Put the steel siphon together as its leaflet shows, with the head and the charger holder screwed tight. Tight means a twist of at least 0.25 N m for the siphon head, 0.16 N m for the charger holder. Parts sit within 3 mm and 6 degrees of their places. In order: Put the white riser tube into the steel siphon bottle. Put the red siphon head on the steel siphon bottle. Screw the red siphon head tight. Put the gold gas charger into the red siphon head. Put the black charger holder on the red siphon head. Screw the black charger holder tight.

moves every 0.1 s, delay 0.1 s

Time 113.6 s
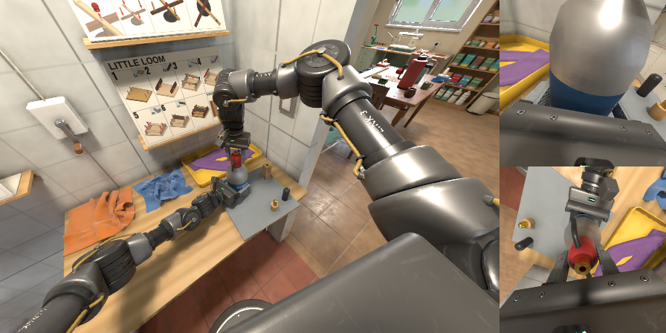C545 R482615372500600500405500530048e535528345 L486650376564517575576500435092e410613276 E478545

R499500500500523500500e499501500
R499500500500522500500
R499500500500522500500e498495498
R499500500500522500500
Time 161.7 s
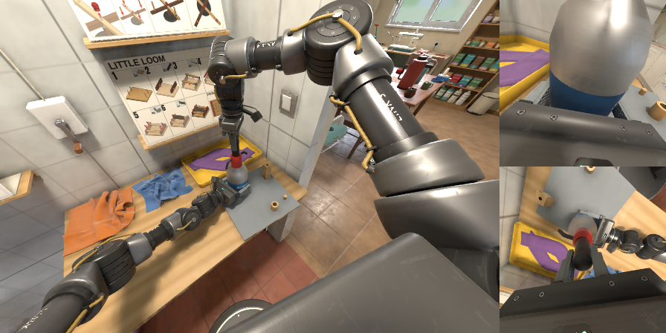C545 R482596372500600500481500402028e535513340 L486650376564517575576500435092e410613276 E478545

R501501500499515500500
R501501500500521500500e500499500
R501501500500522500500
R500501500500522500500
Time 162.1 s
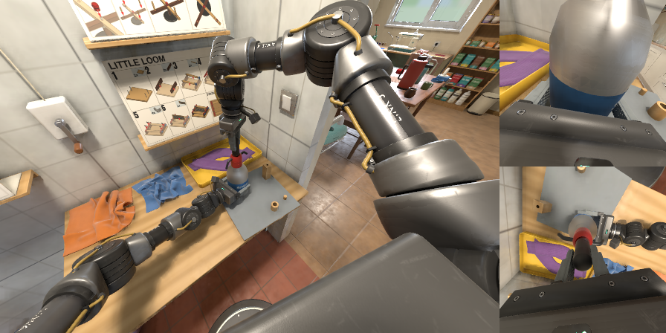C545 R483597372500600500459500409028e535514340 L486650376564517575576500435092e410613276 E478545

R500501500500521500500
R500501500500521500500e500500500
R500501500500521500500e499496498
R500501500500522500500
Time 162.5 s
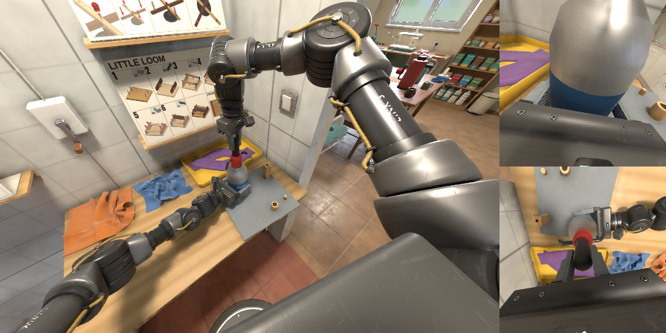C545 R482597372500600500437500422028e535514340 L486650376564517575576500435092e410613275 E478545

R500501500500522500500
R500501500500522500500
R500501500500521500500e500499499
R500501500500521500500e500496498
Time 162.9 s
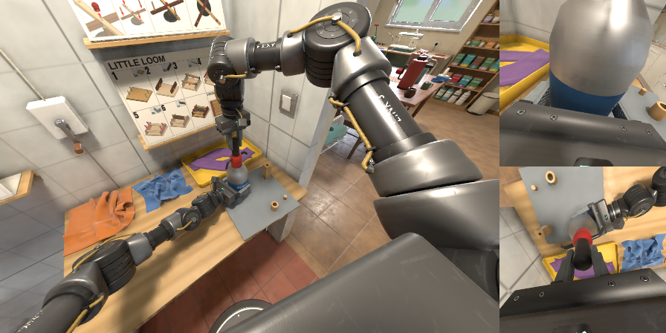C545 R482596372500600500416500446028e535514340 L486650376564517575576500435092e410613275 E478545

R500501500500521500500
R500501500500522500500
R501501500500522500500
R501501500500522500500e501498499
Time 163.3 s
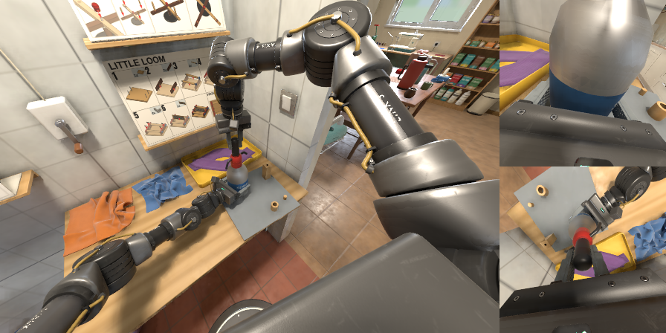C545 R482597372500600500404500472028e535514340 L486650376564517575576500435092e410613276 E478545

R501501500500522500500
R500501500500521500500
R500501500500520500500
R500501500500513500500
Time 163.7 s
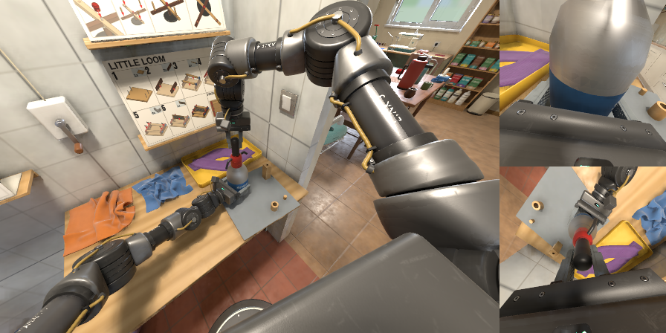C545 R482597372500600500400500497028e535514340 L486650376564517575576500435092e410613276 E478545

R500501500500506500500
hold
hold
R500501500500508500500e499496498
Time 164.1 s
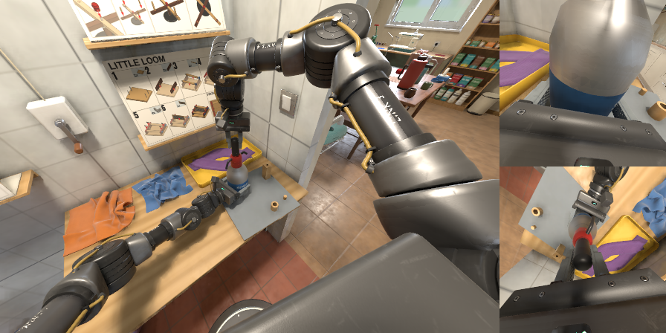C545 R482597372500600500400500506028e535515340 L486650376564517575576500435092e410613276 E478545

R500501500500516500500e499494497
R500501500500522500500
R500501500500522500500
R500501500500522500500
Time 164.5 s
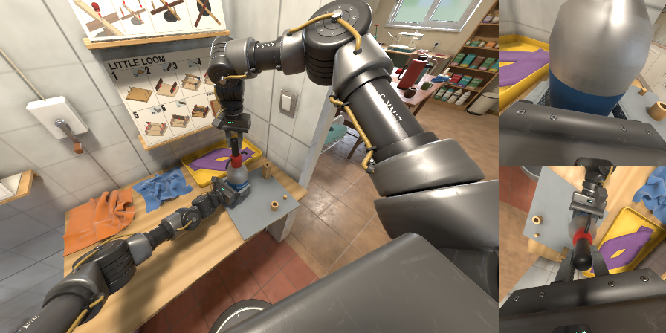C545 R482597372500600500404500530028e535514340 L486650376564517575576500435092e410613276 E478545

R500501500500522500500e500500500
R500501499500522500500e499496498
R500501499500522500500
R500501500500522500500
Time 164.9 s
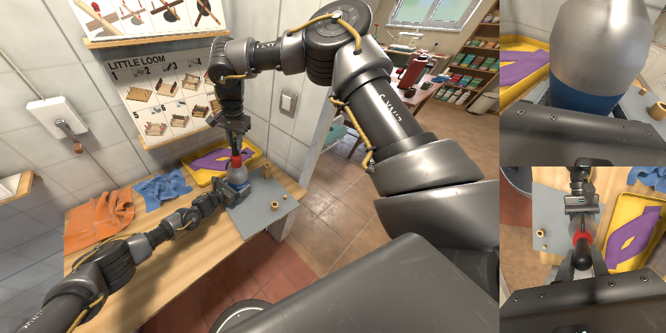C545 R482597372500600500415500553028e534514340 L486650376564517575576500435092e410613276 E478545

R500501500500522500500
R500501500500522500500e499498499
R500501500500522500500
R500502500500522500500
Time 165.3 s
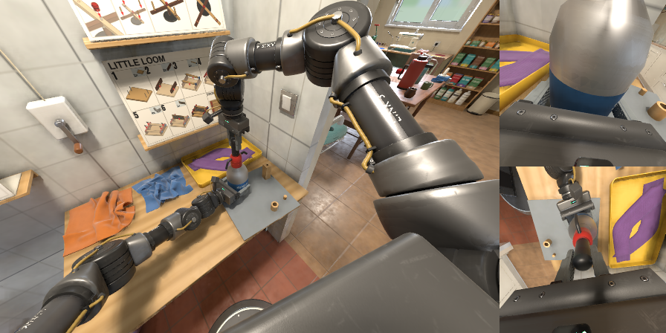C545 R482597372500600500436500577028e534513340 L486650376564517575576500435092e410613276 E478545

R500502500500522500500
R500502500500522500500e500500500
R500502500500522500500e499496498
R500502500500522500500
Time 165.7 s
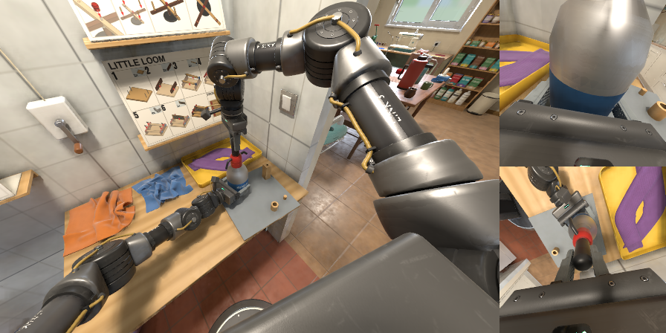C545 R482597372500600500461500592028e534514340 L486650376564517575576500435092e409613276 E478545

R500502500500522500500
R501502501500522500500
R501502501500521500500e499500500
R500502500500514500500
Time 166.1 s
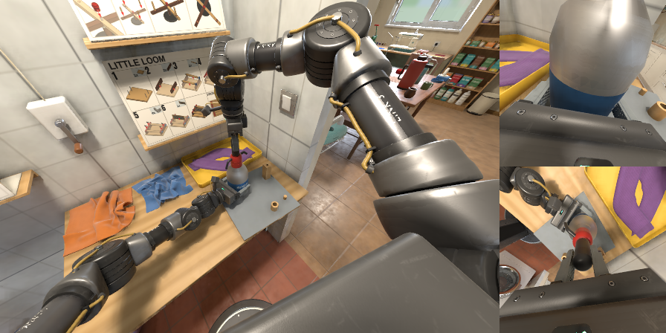C545 R482597372500600500489500599028e535514340 L486650376564517575576500435092e410613276 E478545

R500502500
hold
hold
R500502500500508500500
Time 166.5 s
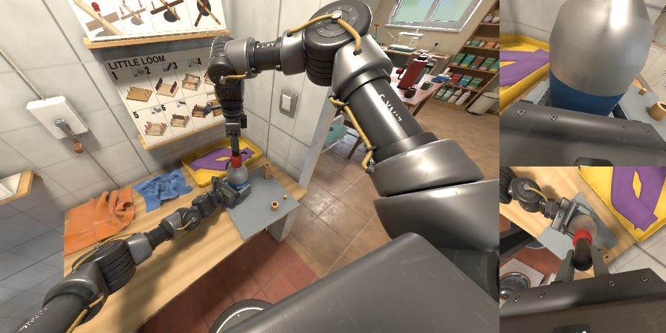C545 R482597372500600500495500600028e534514340 L486650376564517575576500435092e410613276 E478545

R500502500500516500500
R500502500500521500500e499498499
R500502500500521500500
R500502499500522500500
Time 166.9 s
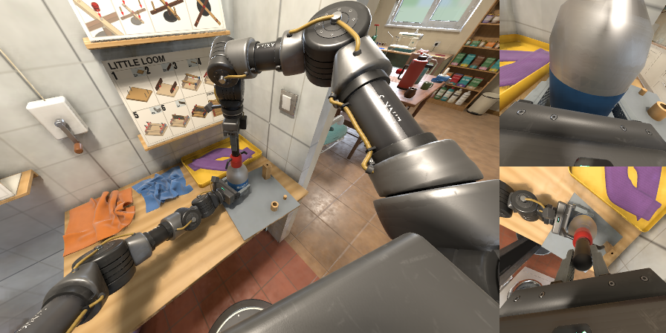C545 R482597372500600500518500598028e534513340 L486650376564517575576500435092e410613276 E478545

R500502500500522500500
R500502500499522500500e499502501
R500502501499522500500e498497498
R500502500500521500500
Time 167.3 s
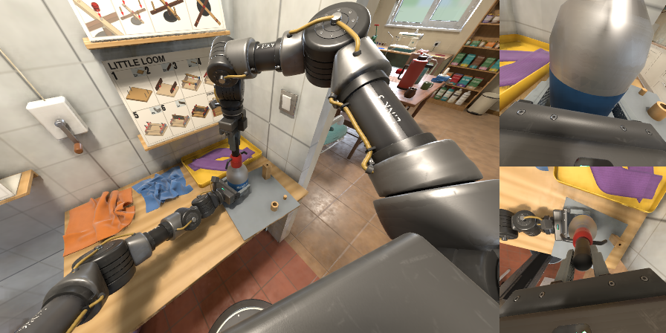C545 R482597372500600500542500591028e534514340 L486650376564517575576500435092e409613276 E478545

R500502500500521500500
R500502500500522500500
R500503500500522500500e499501501
R500502500500522500500e499497499
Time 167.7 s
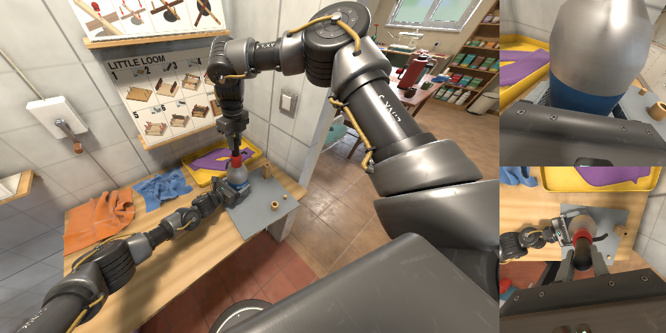C545 R482597372500600500569500572028e534514340 L486650376564517575576500435092e409613276 E478545

R500502500500522500500
R500502500500522500500
R500502500499521500500
R501503500499521500500
